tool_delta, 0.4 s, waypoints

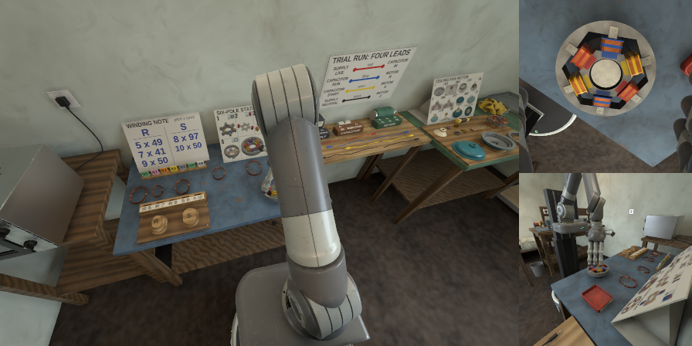R 83 732 591, 0 100 1, 60 -1 80, 152, tips 0 -92 176, 30 90 178, 0 90 178, -30 90 178. Base. Camera 870, 0 77 64, 100 0 0

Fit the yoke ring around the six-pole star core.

done
